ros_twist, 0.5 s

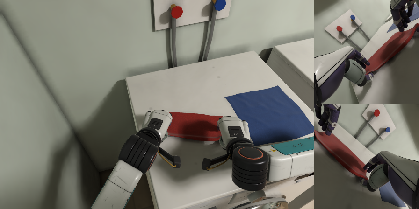R 520 -70 25, 35 -17 -92, 89 -25 38, 29, tips 15 25 122, 21 69 123, 4 69 123, -12 70 119, -28 72 108. L 592 95 26, 35 -17 -92, -76 53 -38, 26, tips 15 -27 122, 21 -68 123, 4 -68 123, -13 -68 120, -27 -70 108. Camera 209 194 608, 64 -13 -76, -26 -97 -5

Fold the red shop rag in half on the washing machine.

right_twist: {linear: {x: -0.033, y: -0.044, z: 0.148}, angular: {x: 0.17, y: 0.37, z: 0.00}}
right_gripper: {position: 0.059}
right_thumb: {thumb_x: 0.000, thumb_y: -0.029, thumb_z: 0.000}
right_index: {index_x: 0.000, index_y: 0.028, index_z: 0.001}
right_middle: {middle_x: 0.000, middle_y: 0.031, middle_z: 0.000}
right_ring: {ring_x: 0.000, ring_y: 0.031, ring_z: 0.000}
right_little: {little_x: -0.001, little_y: 0.029, little_z: -0.006}
left_twist: {linear: {x: 0.014, y: 0.052, z: 0.146}, angular: {x: 0.17, y: 0.36, z: 0.00}}
left_gripper: {position: 0.058}
left_thumb: {thumb_x: 0.000, thumb_y: 0.032, thumb_z: 0.000}
left_index: {index_x: 0.000, index_y: -0.034, index_z: 0.001}
left_middle: {middle_x: 0.000, middle_y: -0.033, middle_z: 0.000}
left_ring: {ring_x: 0.000, ring_y: -0.032, ring_z: 0.000}
left_little: {little_x: 0.000, little_y: -0.029, little_z: -0.006}
